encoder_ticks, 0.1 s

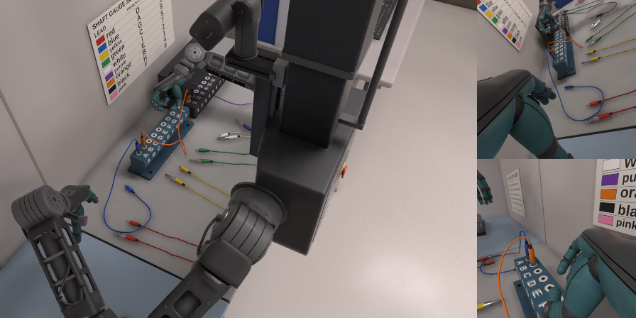R joints 26 40 -15 88 101 -77 -23, 529 -212 133, -30 60 -74, 71 66 25, 12, tips 18 28 106, 17 66 108, 6 44 74, -10 41 66. L joints 26 60 -9 117 95 -89 -33, 444 287 226, 0 0 -100, -34 94 0, 96, tips 15 12 123, 21 -106 124, 4 -106 125, -13 -107 122. Torso joints 381. Base. Camera -126 666 1148, 26 -60 -76, -90 -43 3
2343,2498,1874,3050,3202,1175,1791,12,18,28,106,17,66,108,6,44,74,-10,41,66,2348,2730,1946,3374,3124,1038,1673,96,15,12,123,21,-106,124,4,-106,125,-13,-107,122,381,0,0,2048

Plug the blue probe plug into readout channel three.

2447,2452,1743,3011,3227,1173,1694,12,18,28,106,17,66,108,7,44,74,-10,40,67,2348,2730,1947,3373,3125,1039,1673,96,15,12,123,21,-106,124,4,-106,125,-13,-107,122,381,0,0,2048
